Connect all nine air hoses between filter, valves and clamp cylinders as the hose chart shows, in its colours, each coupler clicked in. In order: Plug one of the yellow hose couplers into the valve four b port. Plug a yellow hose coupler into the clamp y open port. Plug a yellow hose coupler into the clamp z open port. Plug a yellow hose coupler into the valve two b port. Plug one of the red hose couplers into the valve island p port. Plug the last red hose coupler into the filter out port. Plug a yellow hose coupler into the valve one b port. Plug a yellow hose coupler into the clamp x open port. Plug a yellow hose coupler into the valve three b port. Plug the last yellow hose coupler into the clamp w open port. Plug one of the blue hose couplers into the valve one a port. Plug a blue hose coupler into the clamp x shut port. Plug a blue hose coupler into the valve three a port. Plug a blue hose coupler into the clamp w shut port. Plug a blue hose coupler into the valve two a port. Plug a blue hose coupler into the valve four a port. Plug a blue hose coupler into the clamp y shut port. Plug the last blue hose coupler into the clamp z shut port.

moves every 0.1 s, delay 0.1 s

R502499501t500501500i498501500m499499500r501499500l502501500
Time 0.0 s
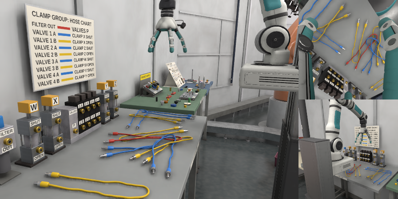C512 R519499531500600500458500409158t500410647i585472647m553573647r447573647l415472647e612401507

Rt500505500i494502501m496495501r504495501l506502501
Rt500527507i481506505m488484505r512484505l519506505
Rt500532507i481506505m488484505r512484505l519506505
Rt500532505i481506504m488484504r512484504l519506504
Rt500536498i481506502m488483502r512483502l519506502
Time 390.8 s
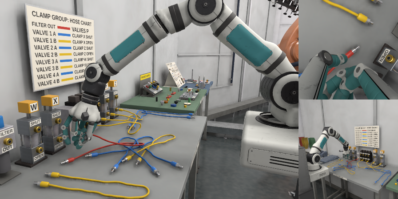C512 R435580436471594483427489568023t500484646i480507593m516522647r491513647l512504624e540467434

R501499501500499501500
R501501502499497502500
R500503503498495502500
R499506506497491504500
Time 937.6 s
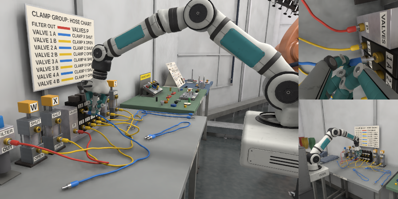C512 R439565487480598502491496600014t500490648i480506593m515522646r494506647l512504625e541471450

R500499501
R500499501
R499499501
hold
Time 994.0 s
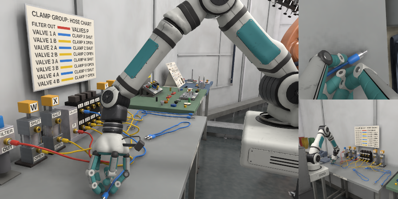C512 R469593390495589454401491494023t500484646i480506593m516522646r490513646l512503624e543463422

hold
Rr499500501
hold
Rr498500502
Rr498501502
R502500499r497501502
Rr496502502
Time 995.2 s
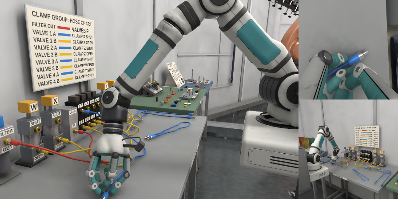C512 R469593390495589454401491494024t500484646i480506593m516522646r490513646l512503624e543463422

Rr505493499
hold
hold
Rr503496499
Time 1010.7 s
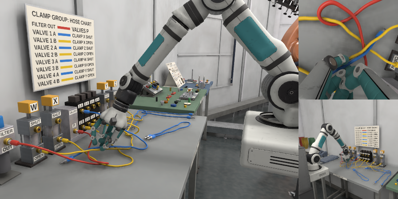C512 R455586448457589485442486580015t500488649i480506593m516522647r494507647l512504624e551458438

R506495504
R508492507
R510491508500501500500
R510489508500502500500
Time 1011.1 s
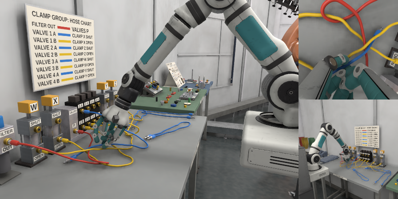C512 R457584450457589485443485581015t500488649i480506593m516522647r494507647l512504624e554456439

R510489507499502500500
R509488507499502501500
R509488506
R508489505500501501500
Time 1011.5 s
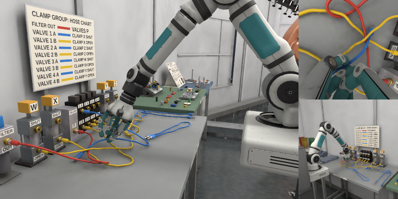C512 R461579453455588486445486582015t500488649i480506593m516522647r494507647l512504624e559453439

R506493504
R504496503500501500500
hold
hold
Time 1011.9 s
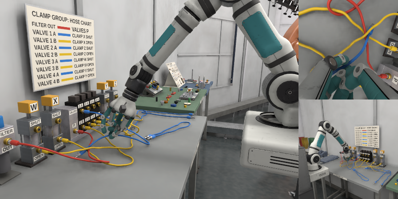C512 R462577454455588486446486583015t500488649i480506593m516522647r494507647l512504624e561452439

hold
R503495501
R504491502500501501500
R506485503
R508481503499502501500
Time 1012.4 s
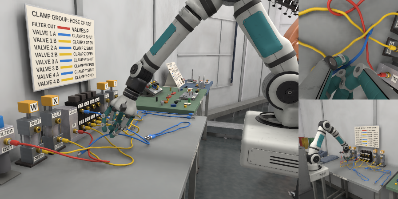C512 R463575454454588487447485583015t500488649i480506593m516522647r494507647l512504624e564450438

R509480503
R508480503500501501500
R506480501
R506479498
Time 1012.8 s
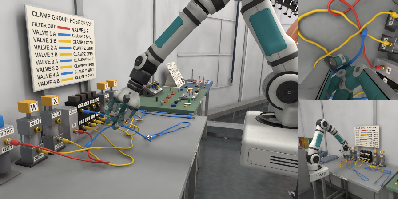C512 R466566455453587487449485585015t500488649i480506593m516522647r494507647l512504624e571447436

R505479497499499500500
R505479497499498501500
R505479498
R505479498500499501500
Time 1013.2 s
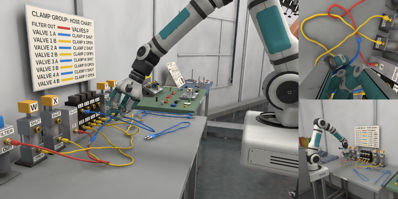C512 R468557454452587486448485584015t500489649i480506593m516522647r494507647l512504624e577444434

R504483498
R503489499500499500500
R501494500
R501497500
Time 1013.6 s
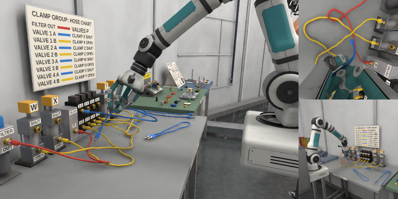C512 R469551453452587485447484583015t500489649i480506593m516522647r494507647l512504624e580443433

hold
hold
hold
hold
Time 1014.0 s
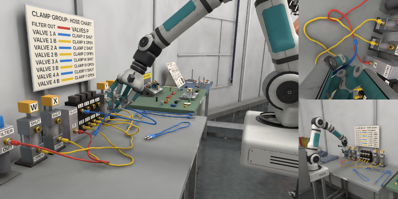C512 R469551453452587485447485583015t500489649i480506593m516522647r494507647l512504624e580443433

hold
hold
hold
hold
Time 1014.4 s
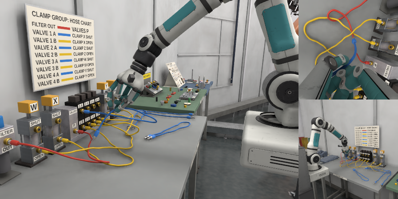C512 R469551453452587485447485583015t500489649i480506593m516522647r494507647l512504624e580443433

hold
hold
hold
hold
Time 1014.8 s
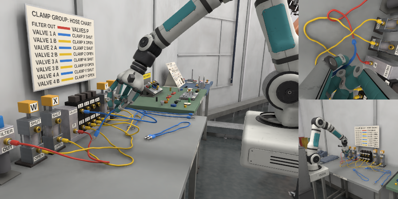C512 R469551453452587485447485583015t500489649i480506593m516522647r494507647l512504624e580443433

hold
hold
hold
hold
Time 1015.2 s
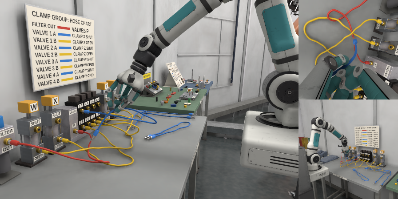C512 R469551453452587485447485583015t500489649i480506593m516522647r494507647l512504624e580443433

hold
hold
hold
R503498497500499500500
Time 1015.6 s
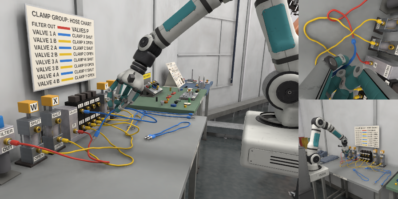C512 R469551453452587485447485583015t500489649i480506593m516522647r494507647l512504624e580443433

R504497492500497500500
R504496484500495501500
R505496478500493501500
R506495475500492500500
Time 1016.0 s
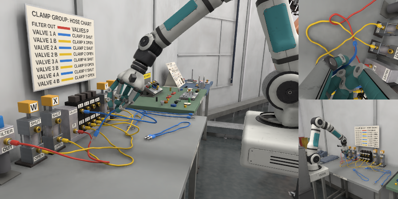C512 R470550448453586483442484580015t500489649i480506593m516522647r494507647l512504624e582442431

R506495474500492500500
R506496474500491500500
R506497474499490500500
R505499474499490500500
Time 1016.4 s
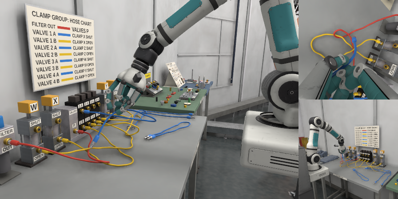C512 R472549436455587477432484572015t500489649i480506593m516522647r494507647l512504624e584442429

R504501473500490500500
R504502473500490499500
R504503474500490499500
R504503474500490500500
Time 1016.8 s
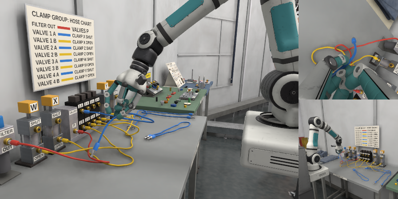C512 R473550423460587471422485560015t500489649i480506593m516522647r494507647l512504624e583442427

R504503474500490500500
R504505474500490500500
R503507475500491499500
R502512478501493499500
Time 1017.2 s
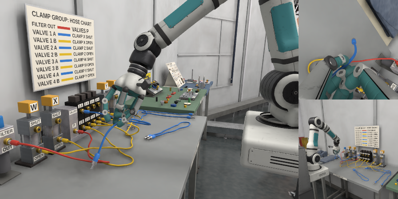C512 R474553411466587466414485548015t500489649i480506593m516522647r494507647l512504624e581442426

R502516481501494499500
R502519483501495499500
R501519487501496499500
R503520492
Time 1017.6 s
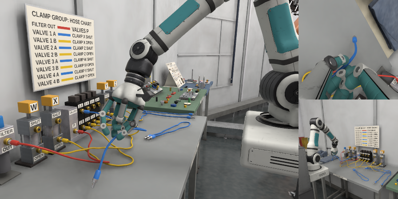C512 R475560403470589465409486540015t500489649i480506593m516522647r494507647l512504624e574444424

R504520497
R505519502
R505518504
R506519506
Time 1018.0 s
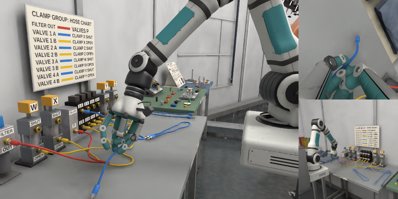C512 R476569402471589465409486539015t500489649i480506593m516522647r494507647l512504624e570446424

R507519508500500499500
R507518510499500499500
R508517510
R508517510499500499500
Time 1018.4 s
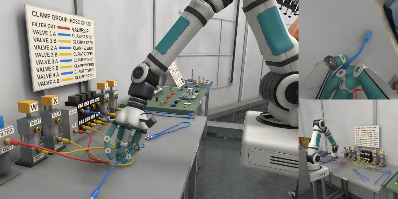C512 R478578405472589464409487539015t500489649i480506593m516522647r494507647l512504624e565448426

R508516509
R506515508499500499500
R505513506
R504512505500500499500
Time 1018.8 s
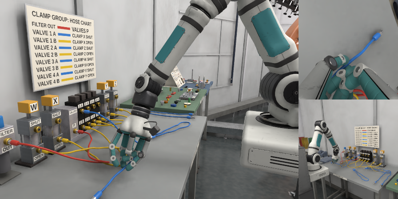C512 R481585408474589462409489539015t500489648i480506593m516522647r494507647l512504624e562450427

R503511503500500499500t500505497
R502507502
R502504502
R502501501499500500500
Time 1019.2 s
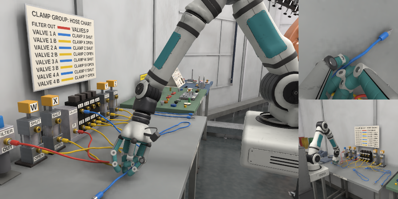C512 R481590410475589462408490539015t500489648i480506593m516522647r494507647l512504624e558452428

hold
R501499501
hold
hold
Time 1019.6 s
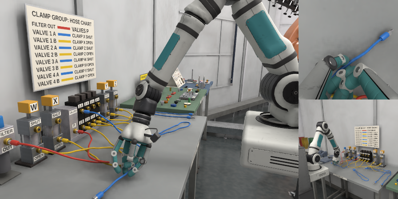C512 R482590410475589461408491539015t500489648i480506593m516522647r494507647l512504624e558452429

R501499500
Rt500485502m499498500r496507501
hold
Rt500486502r496507501
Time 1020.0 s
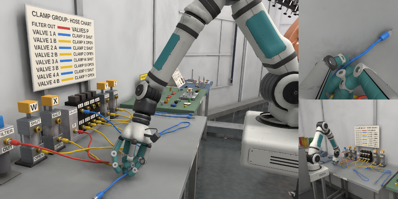C512 R482590410475589461408491539017t500487648i480506593m516521647r493508647l512504624e558453429

Rt500497499r495507500
Rt500502497r496506500
Rt500504497r497504499
Rt500503497r499501499
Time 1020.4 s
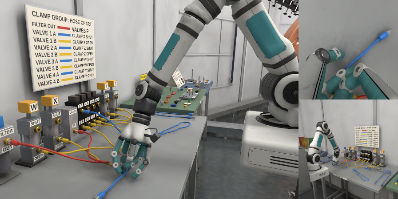C512 R482590410475589462408491539030t500476648i480506593m515520647r487518648l512504624e558453429

Rt500501499
hold
hold
hold
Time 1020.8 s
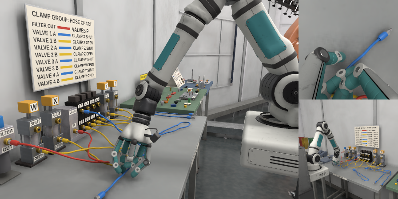C512 R482590410475589462408491539030t500478647i480506593m515520647r487518647l512504624e558453429

hold
hold
hold
hold
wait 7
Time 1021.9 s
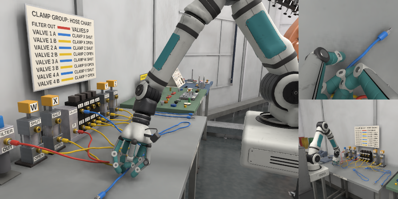C512 R482590410475589462408491539030t500478647i480506593m515520647r487518647l512504624e558453429

hold
hold
hold
R500496499501499500500
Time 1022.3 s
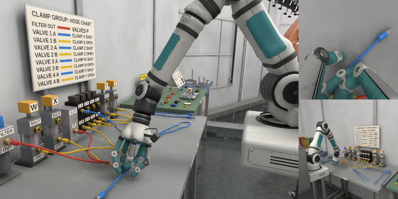C512 R482590410475589462408491539030t500478647i480506593m515520647r487518647l512504624e558453429

R498493496501497500500
R495490493501496500500
R493488490502496499500
R491491488503499498500
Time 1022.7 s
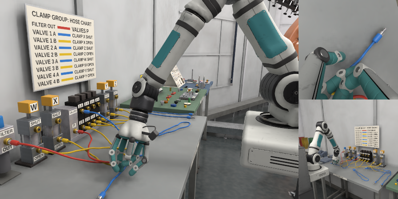C512 R480588408477590462407491535030t500478647i480506593m515520647r487518647l512504624e558452428

R490496486504501497500
R489499485504503495500
R489499485503504495500
R490501485503504497500
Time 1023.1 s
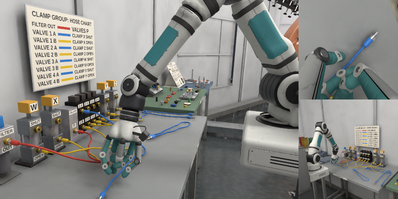C512 R474586400482593468407495537030t500478647i480506593m515520647r487518647l512504624e555454423

R491502485503505499500
R491502485504506500500
R492503485504506501500
R494502488503505501500
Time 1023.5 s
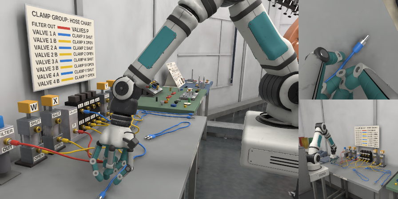C512 R469588394481595475410494544030t500478647i480506593m515520647r487518647l512504624e553456418

R496501493502503501500
R499500497
R500499499500501501500
hold
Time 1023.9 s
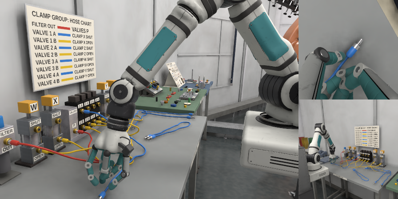C512 R468589392479595478412492547030t500478647i480506593m515520647r487518647l512504624e552456416

hold
R501500499500498500500
R500500498500496500500
R499500495500493500500
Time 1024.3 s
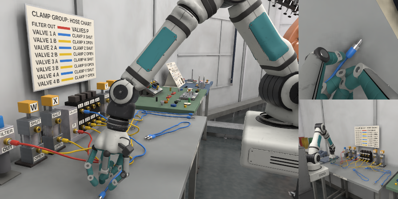C512 R468589391480595477411492544030t500478647i480506593m515520647r487518647l512504624e552457416

R499500493500491500500
R499501493500490499500
R498501493500490500500
R499501494500492500500
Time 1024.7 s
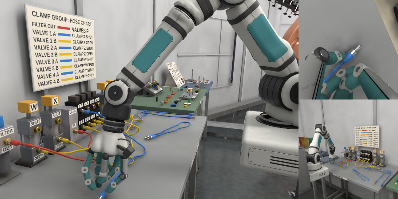C512 R467589388484595475406492533030t500478647i480506593m515520647r487518647l512504624e550458416

R500501496500495500500
R501502499
R501503500
R501503501
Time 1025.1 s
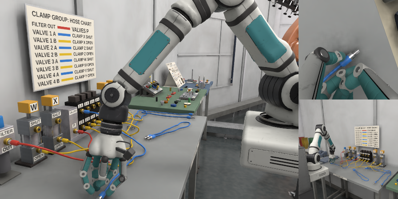C512 R466591387485595474404492527030t500478647i480506593m515520647r487518647l512504624e548460415

R501503501
R501502500
R501502500
R501502500
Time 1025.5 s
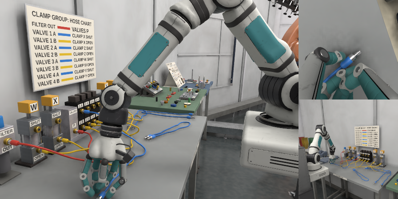C512 R466593387485595474404492527030t500478647i480506593m515520647r487518647l512504624e547461415

R501501501
hold
Rr500501500
Rr499502500
Rr498502500
Rt500509500m495493500r505493500
Rt500510502r504493500
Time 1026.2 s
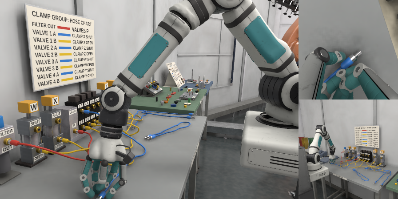C512 R466593387485595474404492527027t500480647i480506593m514519647r488518646l512504624e547461415

Rm495493500r504493500
Rm495493500r504493499
Rm496494500r504492499
R501501500m495493499r504492499
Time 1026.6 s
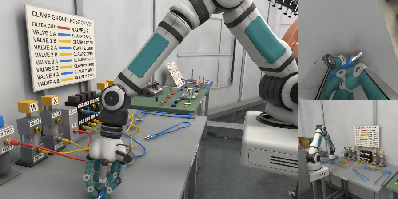C512 R466593387485595474404492527013t500486649i480506593m509512648r491512648l512504624e547461415

Rm494492498
Rm492491496r506491497
Rm491490493r508489494
Rm491491493r510487492
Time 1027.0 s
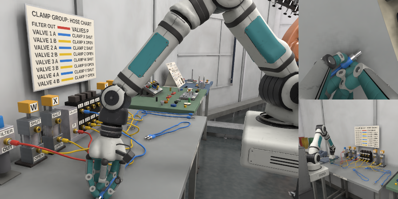C512 R466592387485595474404492527010t500484650i480506593m507508649r492510649l512504624e547461415

Rm493495494r509490492
hold
hold
R502501500
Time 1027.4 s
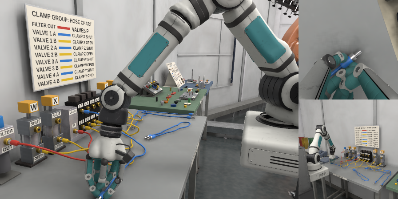C512 R466592387485595474404492527009t500484650i480506593m506508647r493509648l512504624e547461415

R502499500m501500500r502498497
R502497500r501499497
R502495500
R501493500m499499499r503496496
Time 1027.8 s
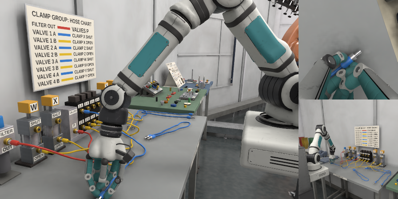C512 R466592387485595474404492527011t500484650i480506593m507509647r493511647l512504624e548460415

R501493500r505493496
R501494500m498498499r506491496
R502495501
hold
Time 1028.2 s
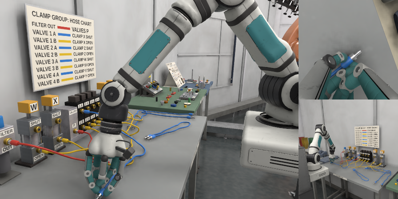C512 R466590386485595474404492527009t500484650i480506593m507508647r494510647l512504624e548459415

hold
R501499500
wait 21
R501496501499500500500
R500492502
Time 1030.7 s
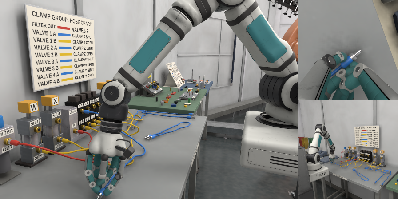C512 R466589387485595474404492527009t500483651i480506593m507508647r494509647l512504624e549459415

R498487503498501501500
R496483504497502501500
R495480505497503501500
R495480506498504501500
